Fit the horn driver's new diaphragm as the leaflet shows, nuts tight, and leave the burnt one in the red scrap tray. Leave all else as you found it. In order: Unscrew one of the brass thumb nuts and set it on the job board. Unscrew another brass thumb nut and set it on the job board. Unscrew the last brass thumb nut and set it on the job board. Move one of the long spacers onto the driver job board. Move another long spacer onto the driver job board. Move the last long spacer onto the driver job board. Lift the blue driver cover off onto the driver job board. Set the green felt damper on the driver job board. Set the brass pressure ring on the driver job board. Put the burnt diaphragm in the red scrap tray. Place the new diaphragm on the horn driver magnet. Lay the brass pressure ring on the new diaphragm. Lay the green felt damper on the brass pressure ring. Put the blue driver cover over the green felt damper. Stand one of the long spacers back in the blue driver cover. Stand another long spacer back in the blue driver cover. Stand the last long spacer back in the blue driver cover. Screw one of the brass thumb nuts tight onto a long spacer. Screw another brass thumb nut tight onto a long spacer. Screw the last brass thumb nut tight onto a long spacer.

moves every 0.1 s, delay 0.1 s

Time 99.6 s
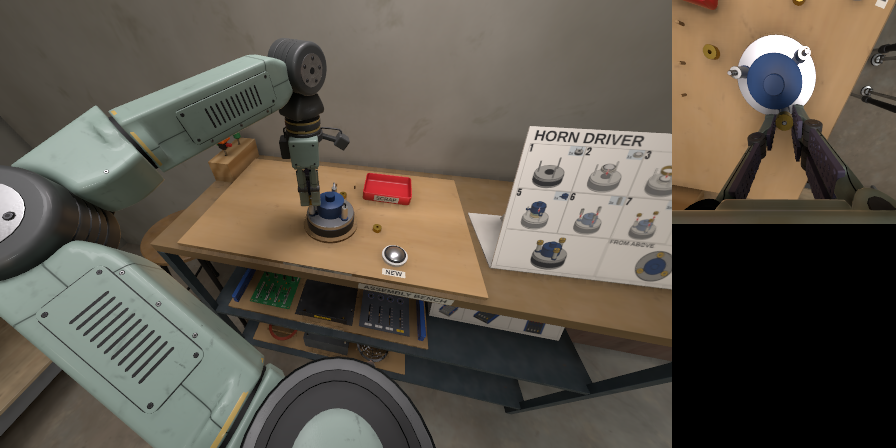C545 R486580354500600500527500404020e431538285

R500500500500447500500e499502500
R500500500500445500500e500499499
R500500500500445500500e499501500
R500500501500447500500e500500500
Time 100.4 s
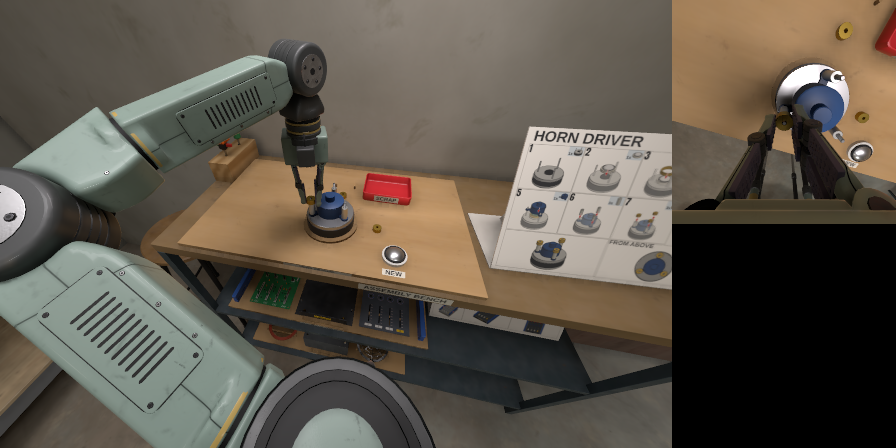C545 R486580354500600500595500532020e431538285

R499500501500446500500e500500500
R499500501500445500500e500500500
R499500501500446500500e501497498
R499500501500445500500e501497499
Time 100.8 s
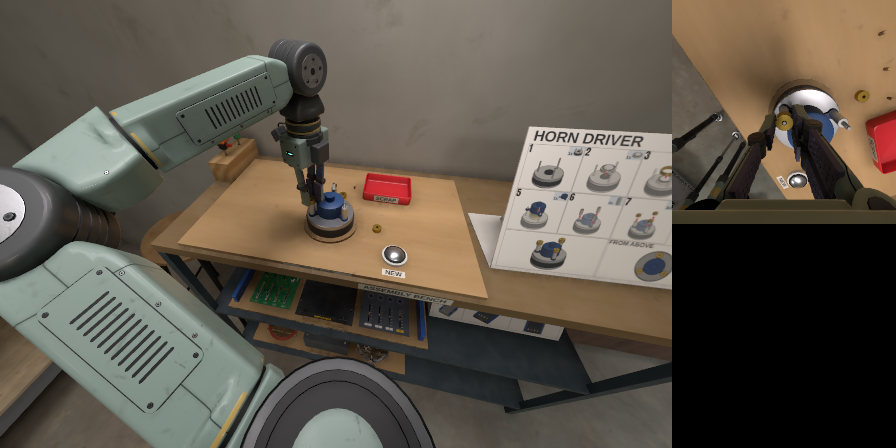C545 R486580353500600500542500591020e431538285

R499500501500447501500e500500500
R499500500500457501500e500502501
R499500500500468500515
R498500500500482500507
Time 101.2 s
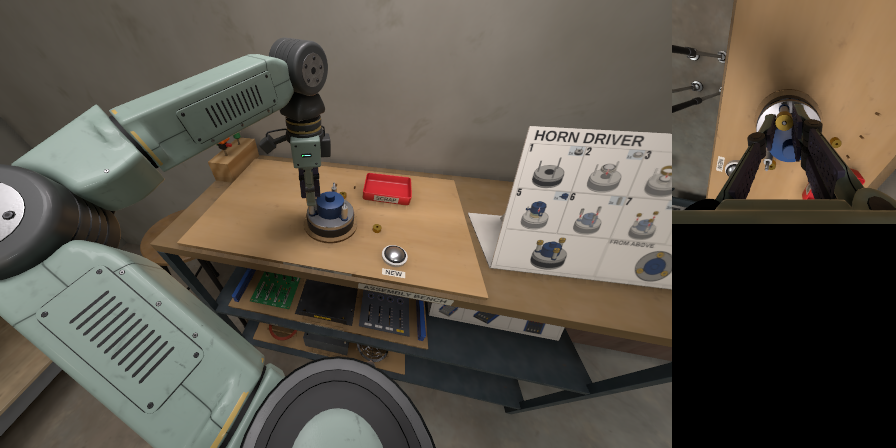C545 R486580353500600500477500597022e431537285

hold
hold
R501500500500503501500
R501500500500513501500
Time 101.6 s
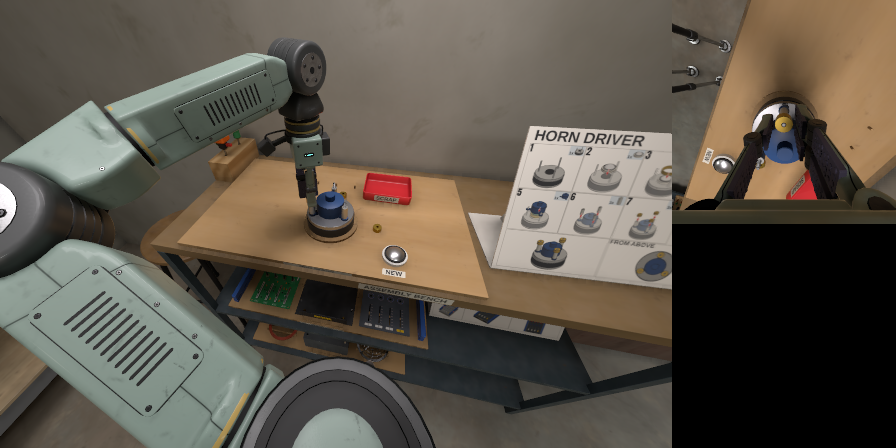C545 R486580353499600500473500596027e431537284

R500500500500525500500
R500500501500539499500e494519509
R500500501500549500500
R500500500500553500500
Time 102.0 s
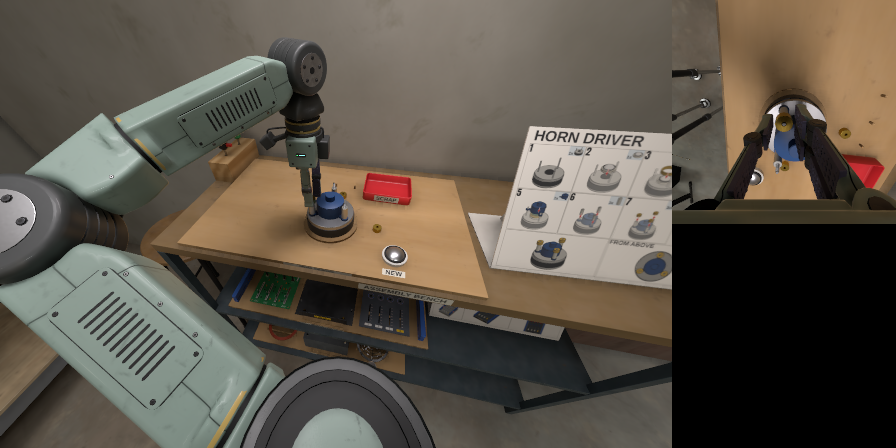C545 R486580354500600500527500596027e429544288

R500500500500554500500e498510505
R500500500500554500500
R500500500500554501500e500500500
R501501500500554500500e500497498
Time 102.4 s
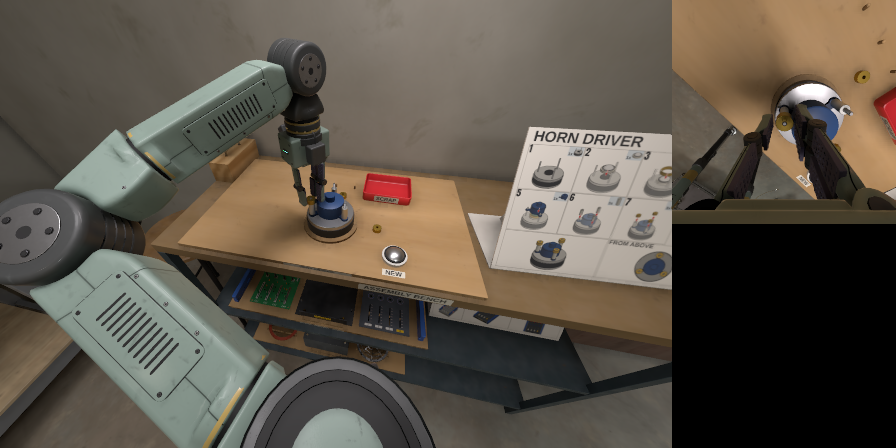C545 R486580354500600500589500546028e429547290

R500500499500553500500e500497498
R500500500500553500500e500502501
R500500500500553500500e500501500
R500500500500554500500e500502501
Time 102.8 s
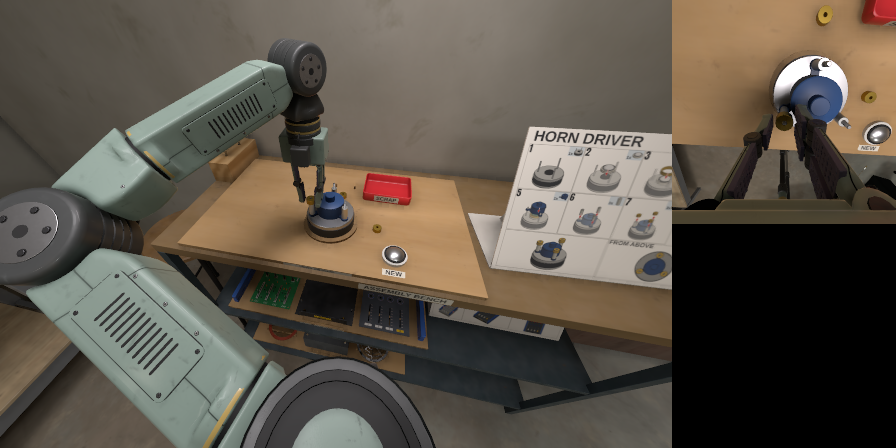C545 R486580354500600500594500467027e429547289

R500500500500554500500e500500500
R500500500500553500500e500497498
R500500500500554500500e500499500
R500500500500554500500e500500500
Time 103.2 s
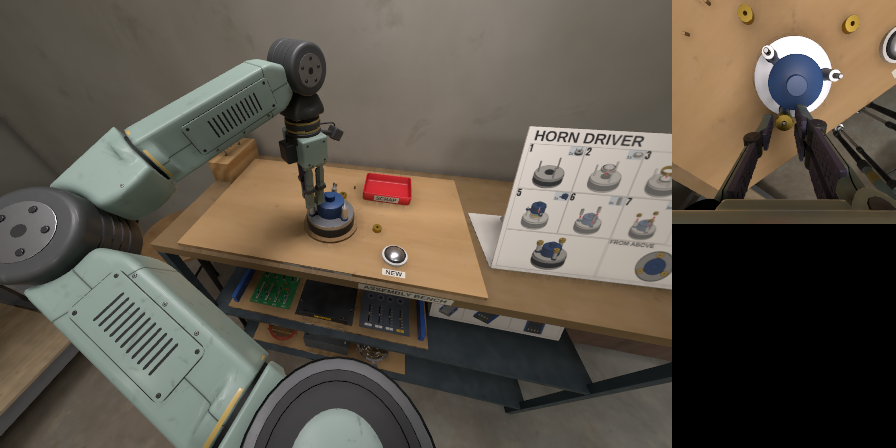C545 R486580354500600500541500409027e429547289

R500500500500554500500e500502501
R500500500500553500500e501497499
R500500500500554500500e500501501
R499500500500553500500e500499500
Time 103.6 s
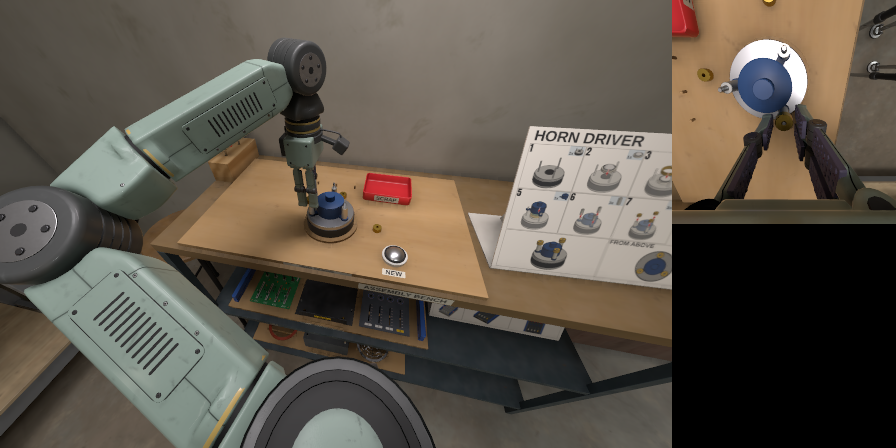C545 R486580354500600500461500408027e429547290

R500500500500554500500e500499500
R500499500500553500500e501498500
R500500500500554500500e501501501
R500500500500555500500e500500500
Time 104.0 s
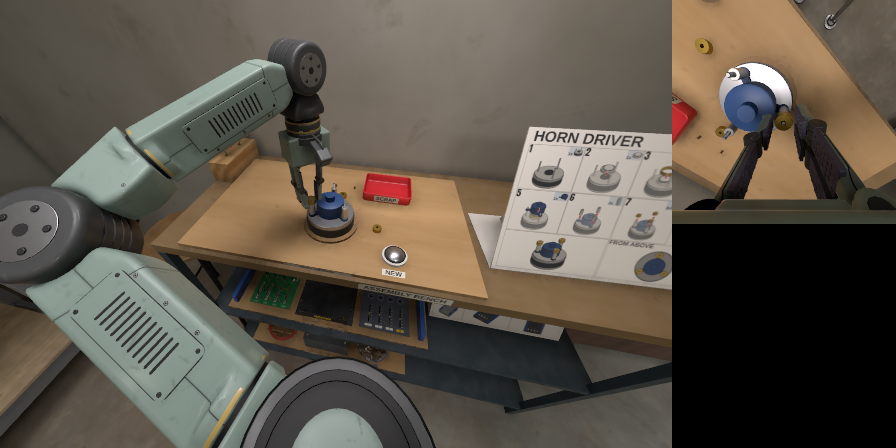C545 R486580354500600499406500466027e429547290

R500500500500552500500
R500500500500544500500e499508505
R500501500500533500500e501496498
R500500500500518500500
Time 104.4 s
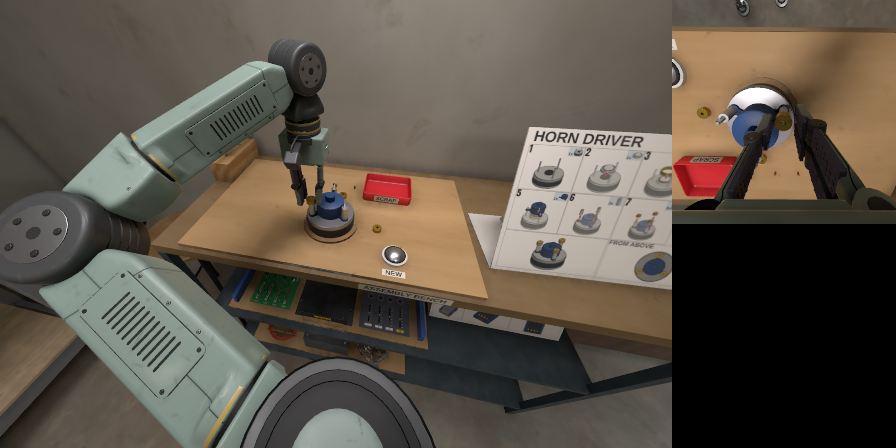C545 R486580354500600499403500526027e429549291

R500499500500505500500
R500500500
R500500500500500500484
R500500500500500500500
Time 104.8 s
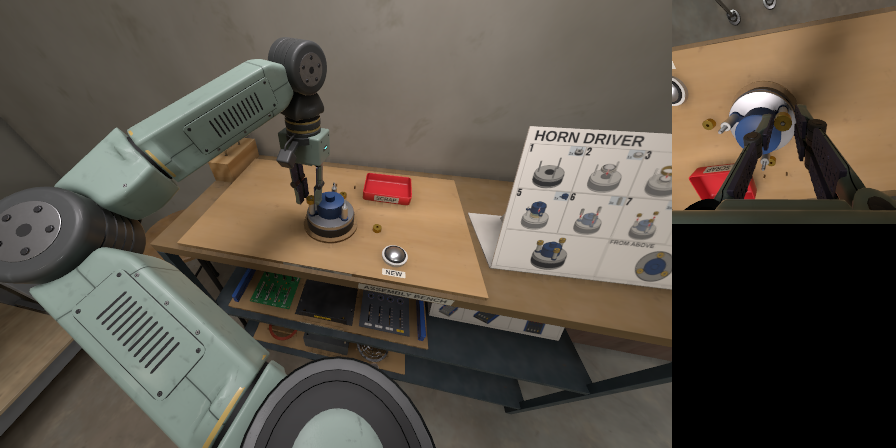C545 R486580353500600499406500535027e429547290

hold
hold
hold
hold
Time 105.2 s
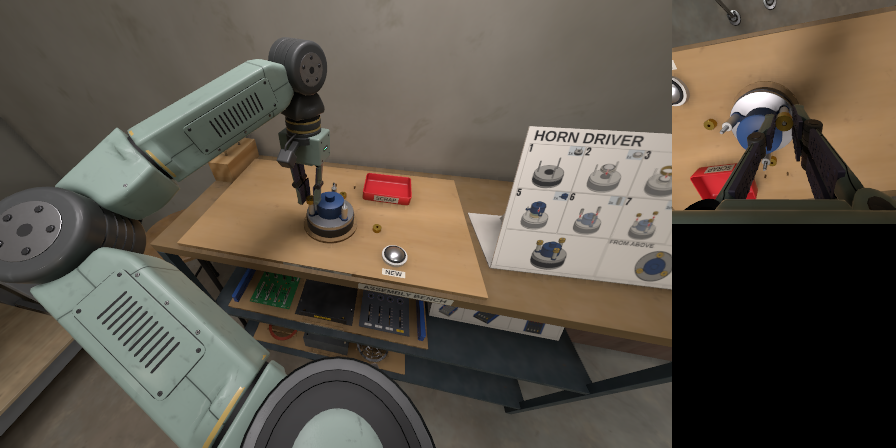C545 R486580353500600499406500535021e429547290

hold
hold
hold
hold
R499500501500487500500e501492496
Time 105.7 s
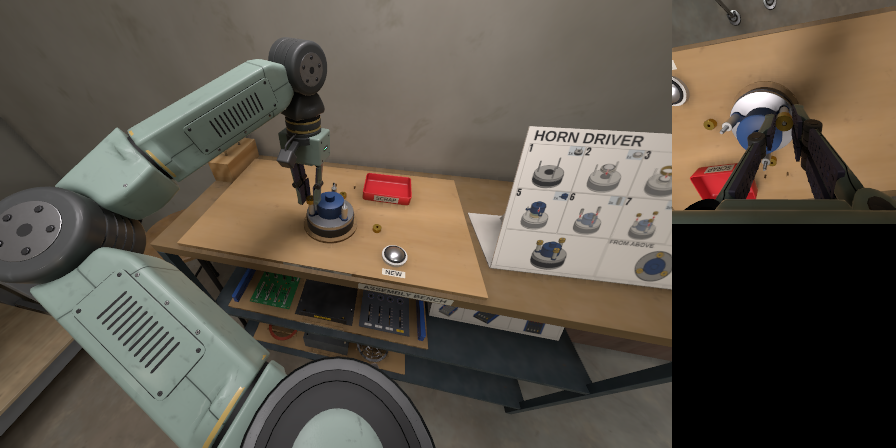C545 R486580353500600499406500535020e429547290

R499500501500473500500
R499500501500460500500
R499500500500451501500
R499500500500445501500
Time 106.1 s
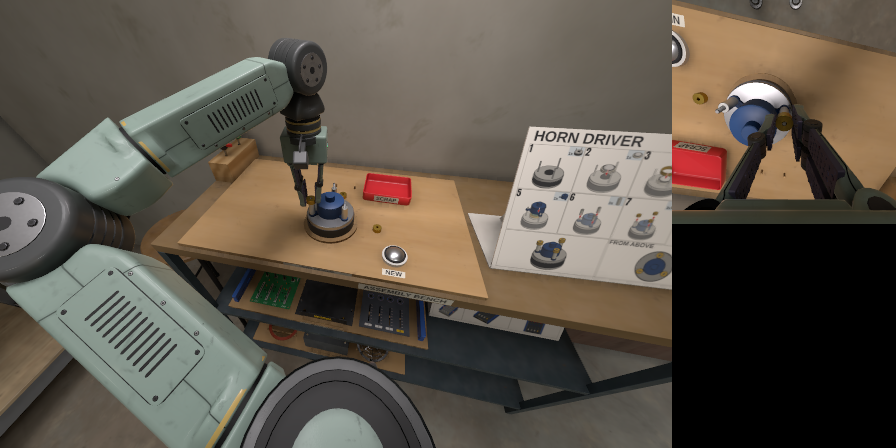C545 R486580353500600499402500480020e430541287

R499500500500446500500e502489493
R499500500500446500500e500499499
R499500500500446501500e500499499
R499500500500445500500e500501500
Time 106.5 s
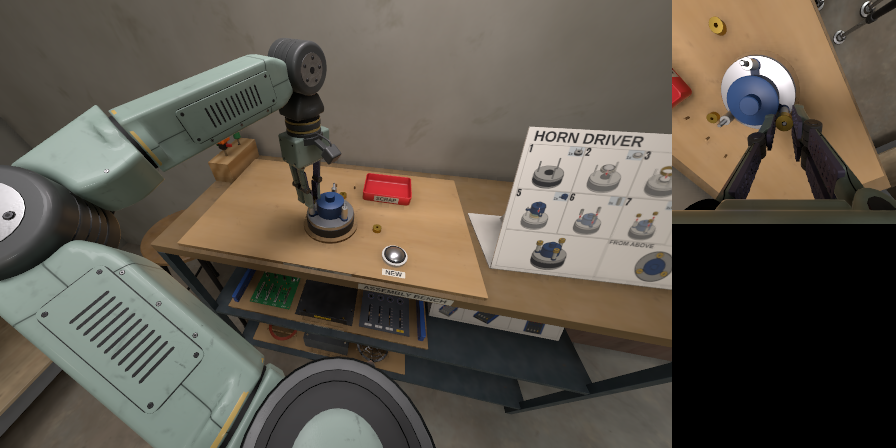C545 R486580354500600500448500415020e431538285

R499500500500446500500e500500499
R499500500500447500500e500500500
R499500500500447500500e499501500
R499500499499446500500e500499499
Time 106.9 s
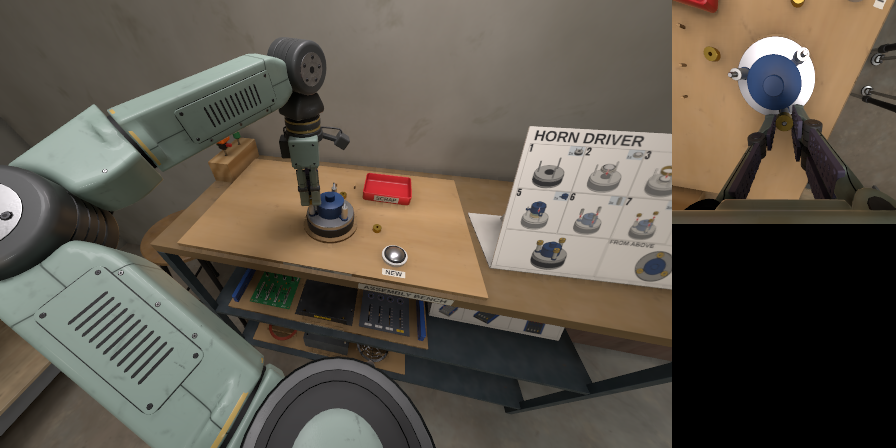C545 R486580354501600500526500403020e430538285

R499500499500446500500e499501500
R499500499500445500500e500500499
R499500499499445500500e500500500
R499500499499447500500e500501501
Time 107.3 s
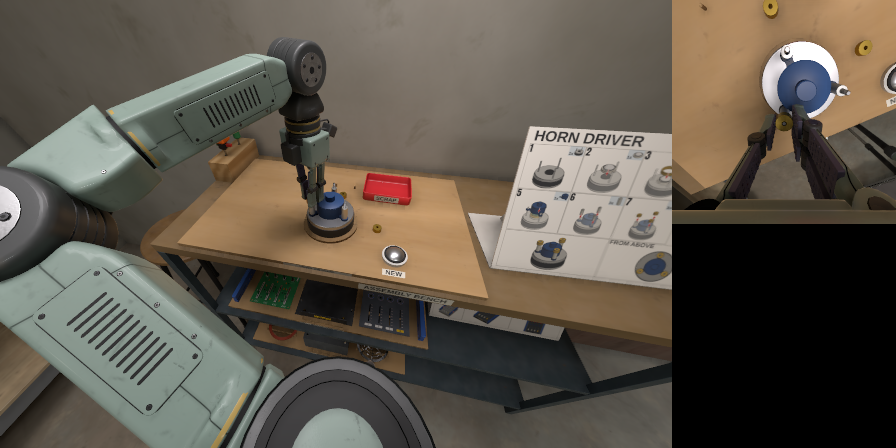C545 R486579354500600501588500453020e431538285

R499500499500446500500e500499499
R499500500500446500500e500501501
R499500500499446500500e500500500
R500500500500447500500e500500500
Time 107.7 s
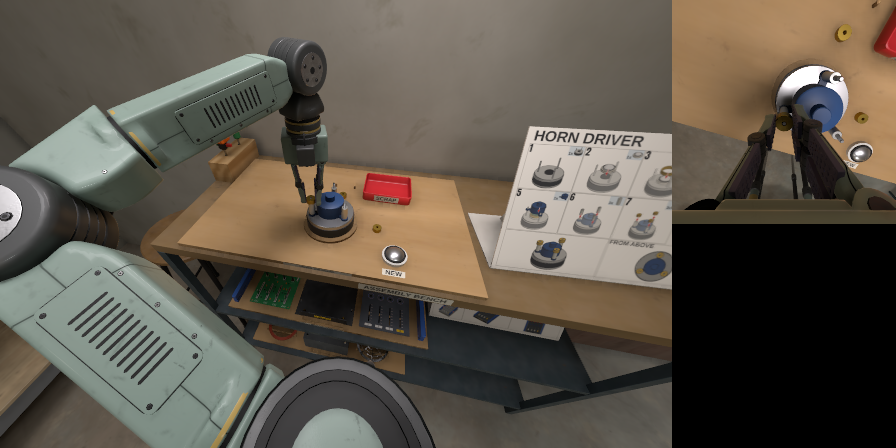C545 R486579354500600500595500532020e431538285

R500500500500446500500e499501500
R500500500500445500500e500499499
R500500500500445500500e500501501
R500500500500446500500e500500500
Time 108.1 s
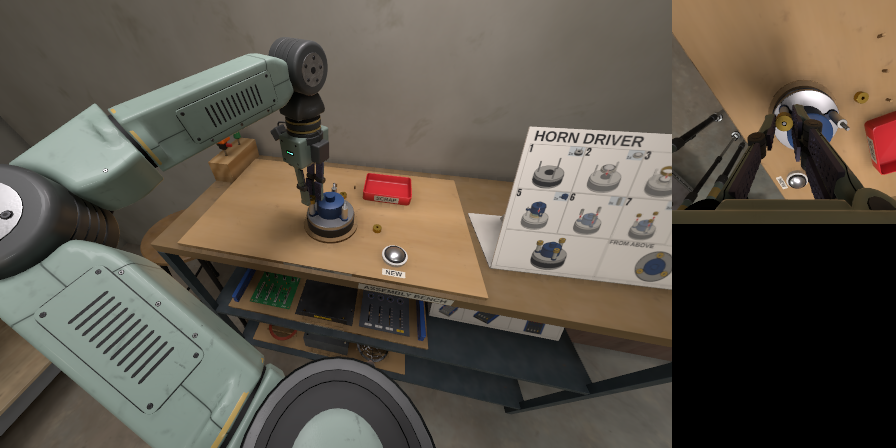C545 R486579354499600500550500587020e431538285

R500500500500448500500e500500500
R500500500500456500500
R500500500500467500514e502492496
R500500500500483500507
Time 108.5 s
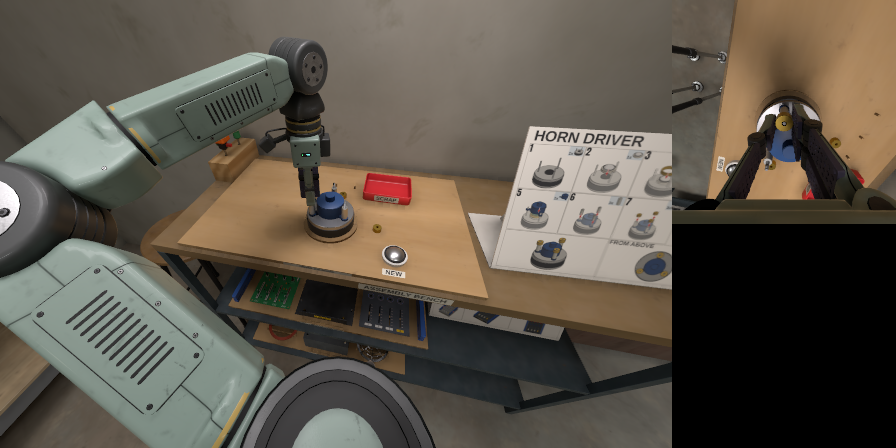C545 R486580354500600500477500597020e431536284

R500500501500494500500
hold
R500500500500502500500
R500500499500513500500
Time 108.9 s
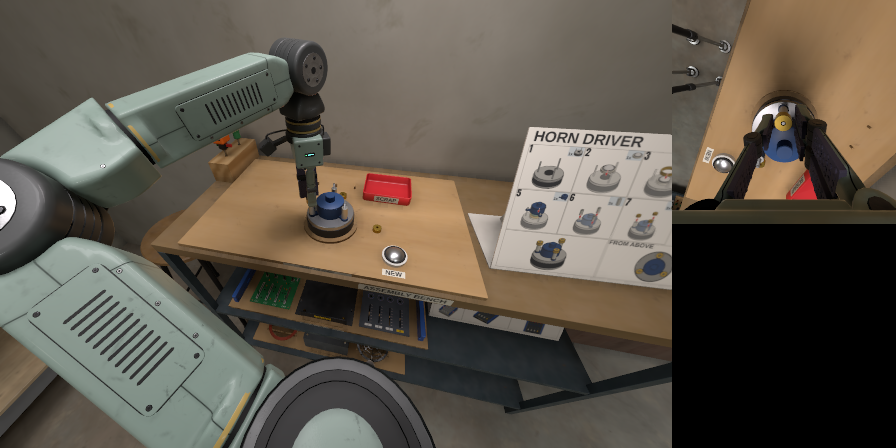C545 R486580354500600500473500596027e431536284

R500500500500526500500
R500500500500539500500
R500500500500549500500
R500500500500552500500
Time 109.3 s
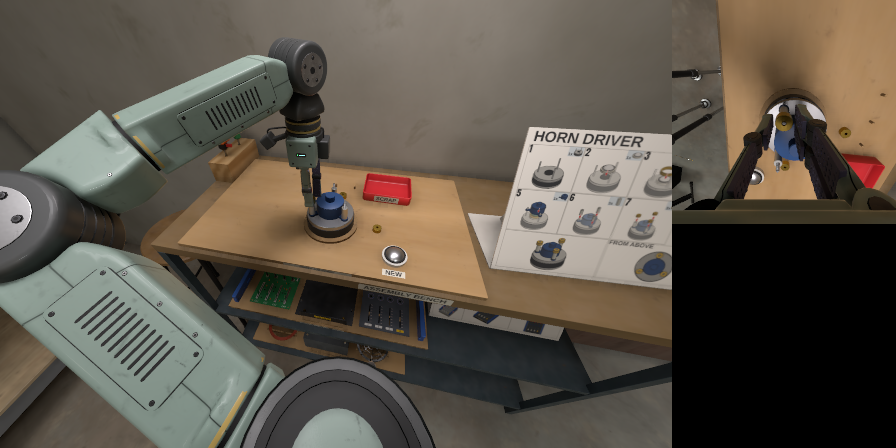C545 R486580354500600500528500596027e430542287

R500500501500553500500
R500500500500554500500e499509505
R500501500500553500500e500498498
R500500499500554500500e500499499
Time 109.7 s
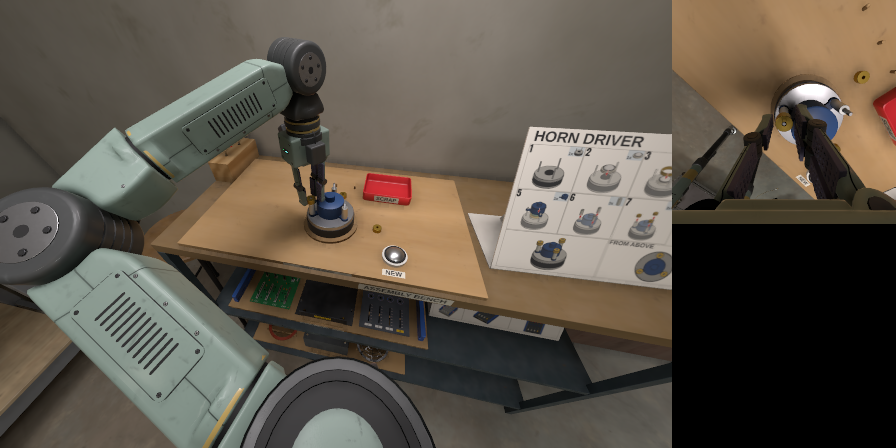C545 R486580354500600500584500555027e429547290

R500500500500554500500e500501500
R500500501500555500500e500502501
R500500500501554500500e500500500
R500500500501552500500e499502500
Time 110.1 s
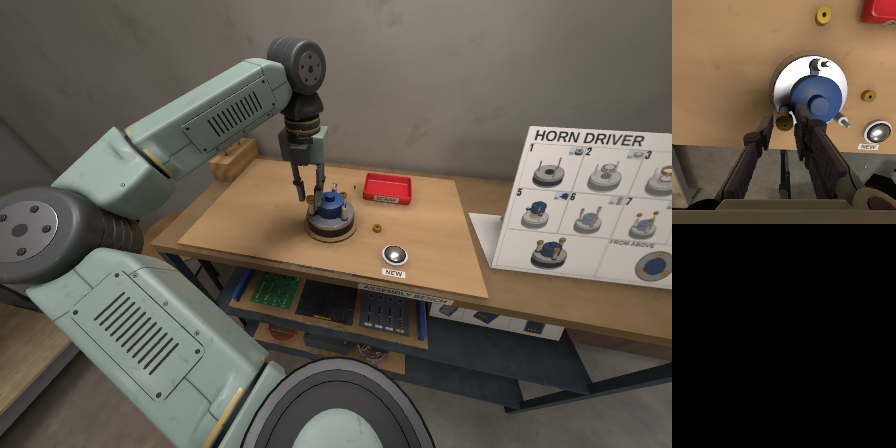C545 R486579354501600500594500466027e429547289

R500500500500553500500e500497498
R500500500500554500500
R500500500500553500500e500500500
R500501500500554500500e501497499
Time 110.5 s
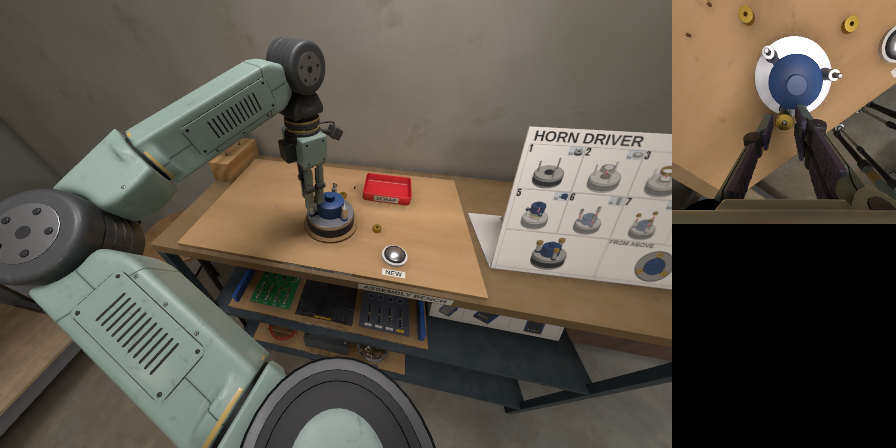C545 R486579354501600500540500408027e429547290

R500499500500553500500e501496499
R500500500500554500500e500501501
R500500500500554500500e500501501
R500500500500553500500e501497499
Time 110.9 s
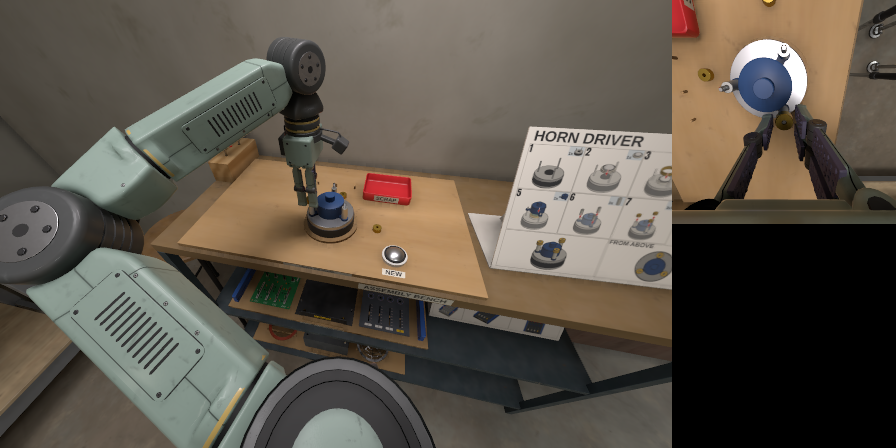C545 R486579354501600499461500408027e429547290

R500500500500554500500e500499500
R500500499500553500500e500500500
R500500500500555500500e500502501
R500500500500553500500e500500500
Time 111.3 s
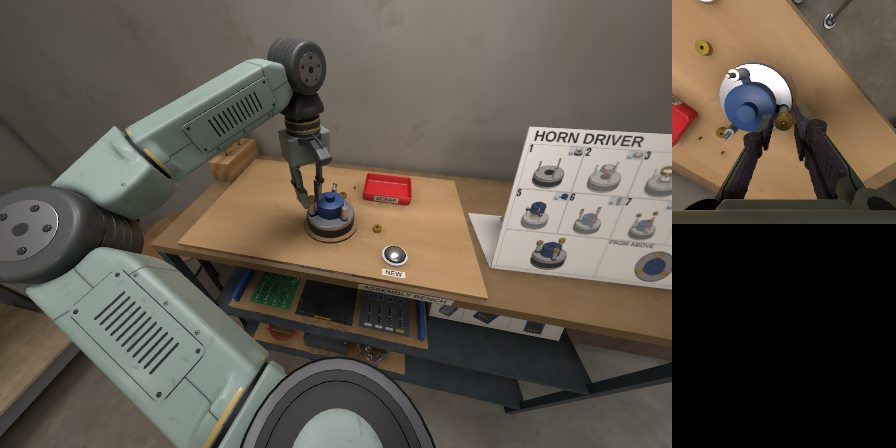C545 R486579354500600499406500466027e429547290

R500500500500551500500e500501501
R500500500500544500500
R500500500500533500500
R500500500500518500500
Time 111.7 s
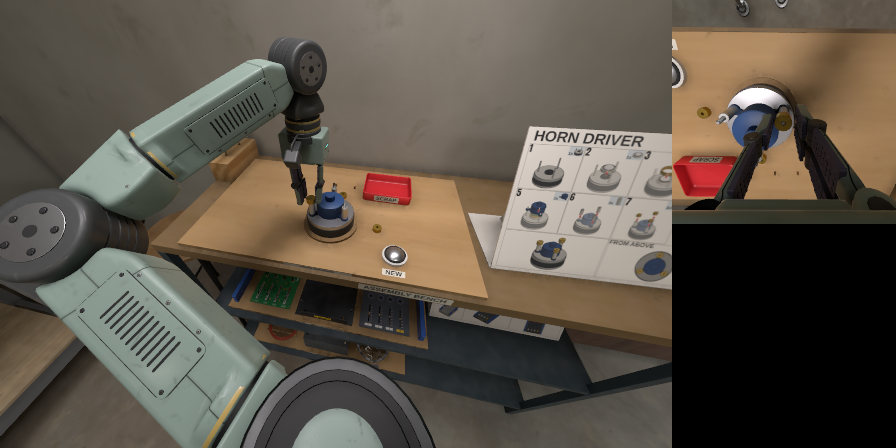C545 R486579353500600499405500530027e429550291

hold
hold
R500500500500500500484
hold
hold
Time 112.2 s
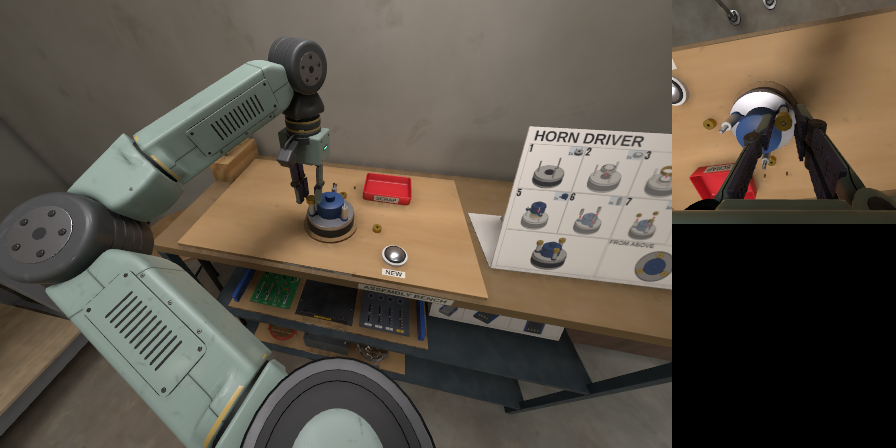C545 R486579353500600499406500535025e429550292

hold
hold
hold
hold
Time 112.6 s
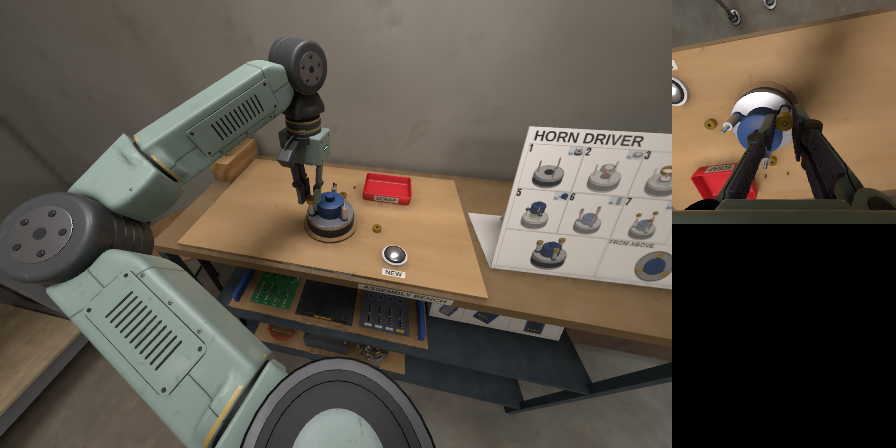C545 R486579353500600499406500535021e429550292

hold
hold
hold
R499500501500487501500
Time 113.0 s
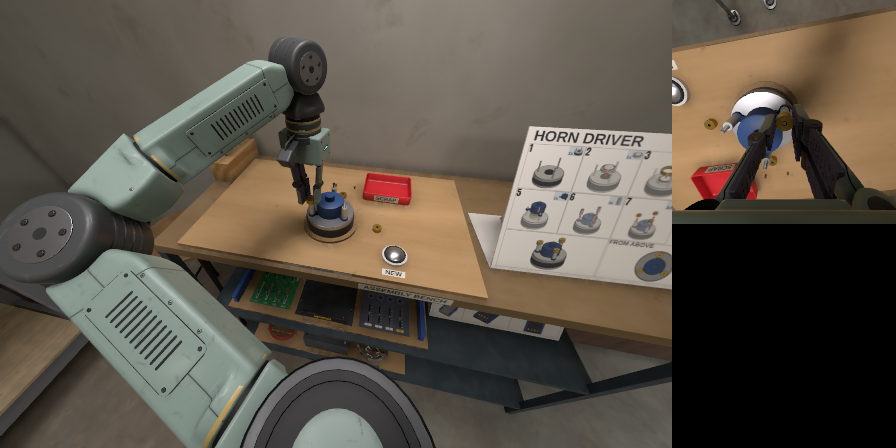C545 R486579353500600499406500535020e429550292

R499500501500473501500e501487493
R499500501500460500500
R499500501501451500500
R499500501500445501500
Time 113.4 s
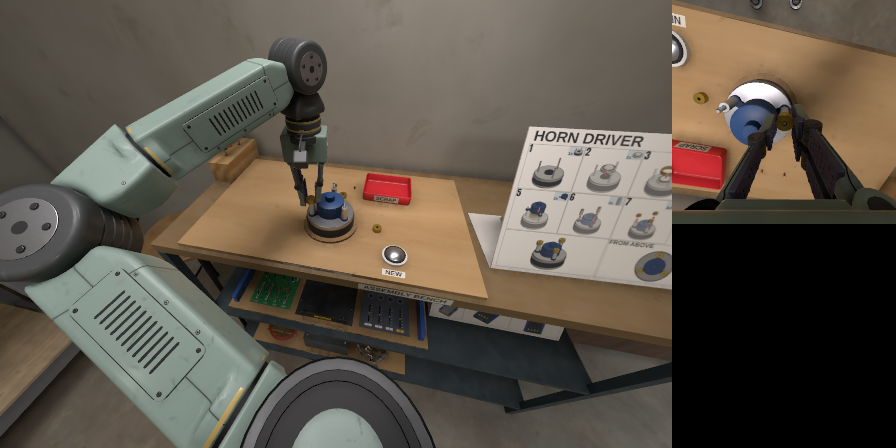C545 R486579354500600499402500480020e429544288

R498500500500446501500e505476487
R498500500500445500500e503486491
R498500500500444501500e501494496
R499500500500445501500e500499499
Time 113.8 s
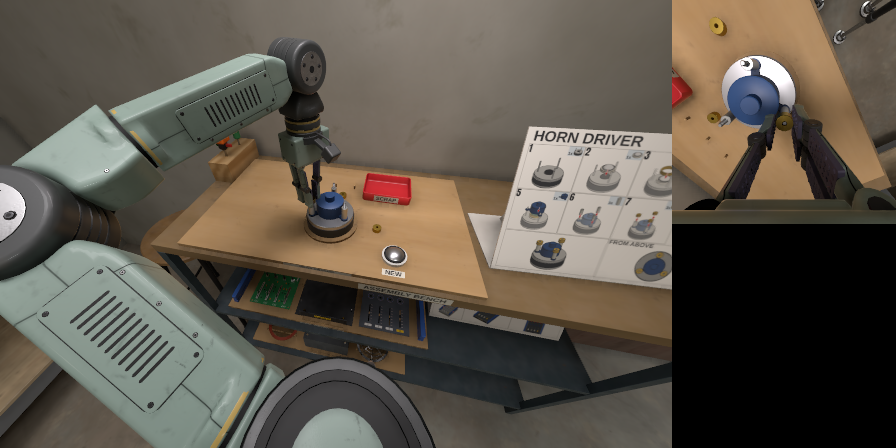C545 R486579354501600499447500415020e431538285

R499500500500445500500e499501500
R499500499500445500500e500499498
R499500499500446500500e499501499
R499499499500446500500e500500499
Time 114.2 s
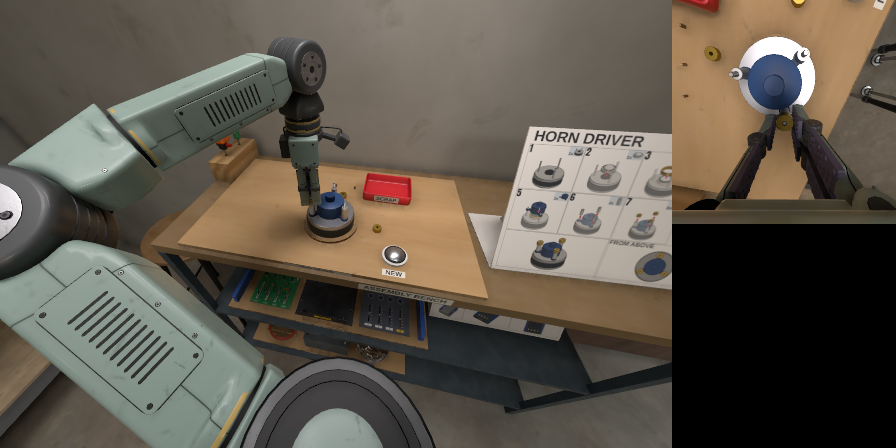C545 R486579354501600500525500403020e430538285

R499499499499445500500e500500500
R499499499499446500500e499501500
R499499499500445500500e500498499
R499499499500445500500e500500500
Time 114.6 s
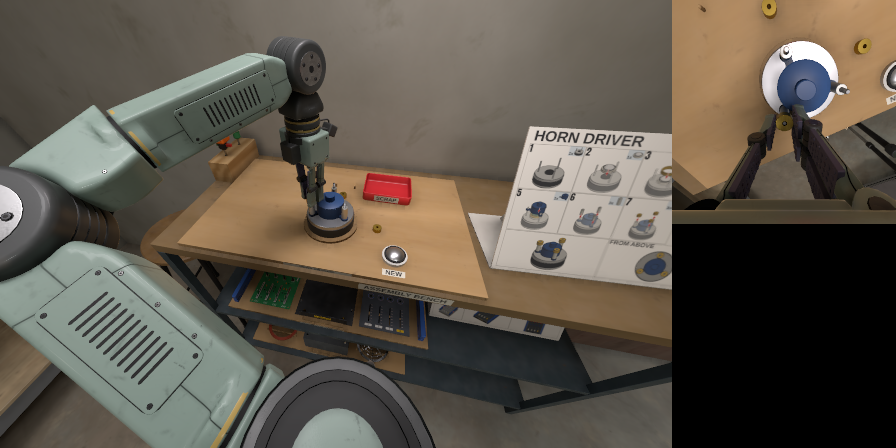C545 R486579354501600501588500453020e430538284

R500499499500446500500e501499500
R500499499500446500500e501499500
R500499499500445500500e500501501
R500499500500447500500e501498500
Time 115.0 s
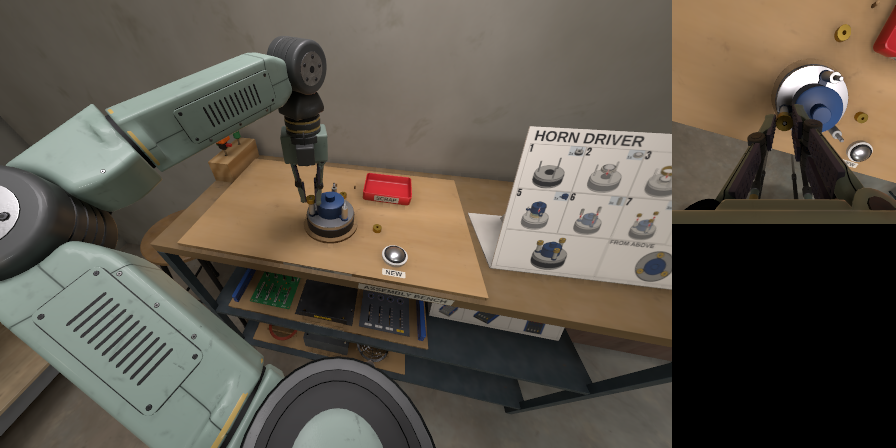C545 R486579354500600501595500532020e430538285

R500499500500446500500e501500501
R500499500500446500500e501499500
R500499500500447500500e501499501
R500499500500447500500e499501501
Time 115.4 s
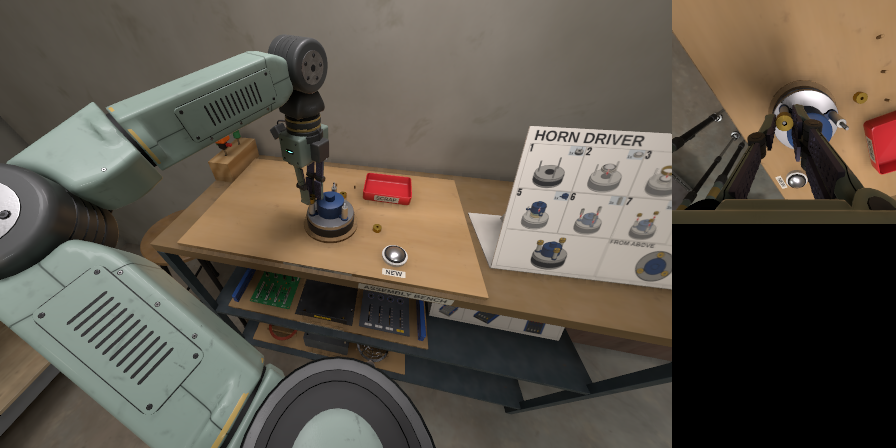C545 R486579354499600501542500591020e431538285

R500500500500447500500e500499500
R500500500500455500500
R500500500500468500500
R500500501500482500500
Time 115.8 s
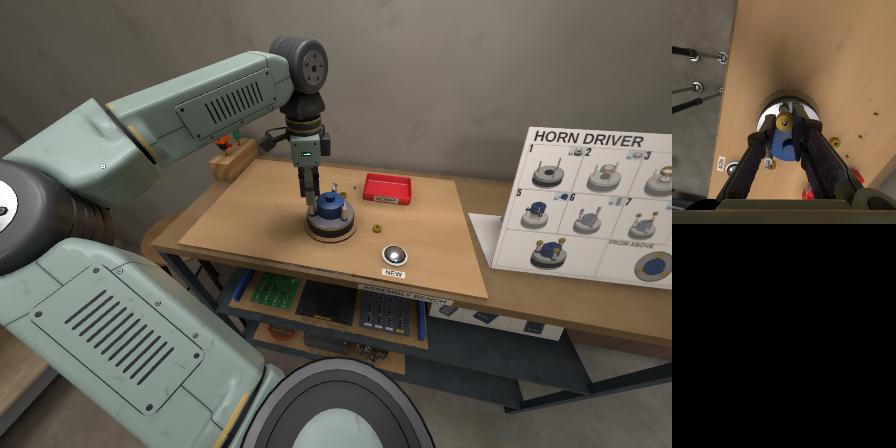C545 R486579353499600500482500598020e431536284

hold
hold
R498490501501502500500
R495482503501506500500
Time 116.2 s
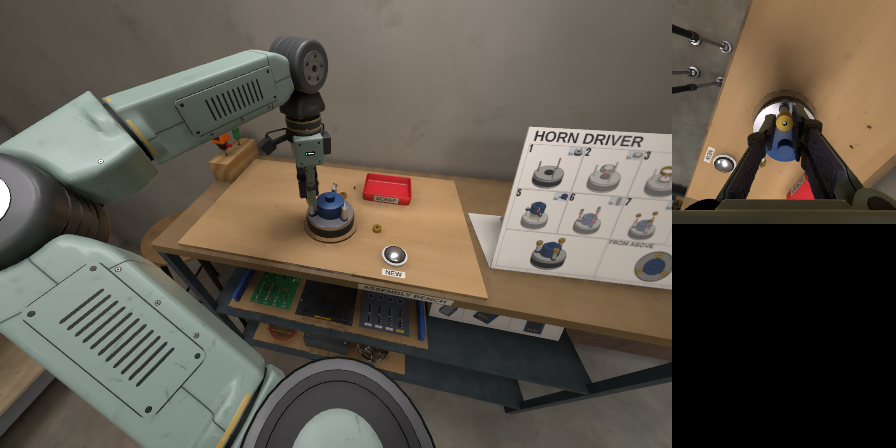C545 R486578353499600500473500596020e432534283

R485485506500518500500
R476494509500532500500
R473503510500540500500e489525506
R475509509500542500500e489528507
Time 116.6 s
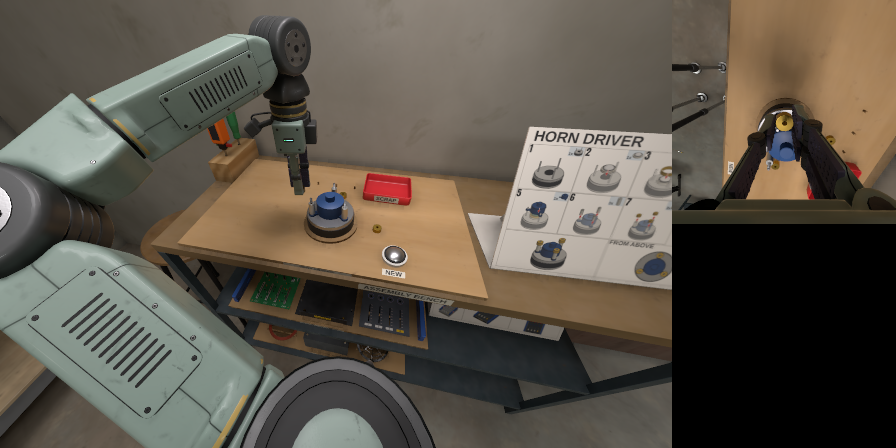C545 R477574357500600500513500599020e430539284

R478517508500544500500
R482523507500544500500e491519500
R487527505500544500500e492514496
R491529503500545500500e494510496
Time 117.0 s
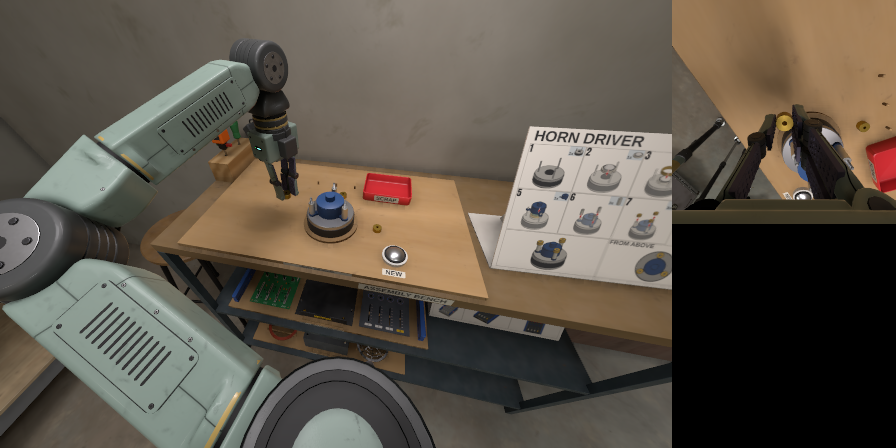C545 R469583360501600500572500569020e426549285

R494530502501545500500e494510495
R496530501501543500500
R498526500500532500500
R499523500500521500500e497508499
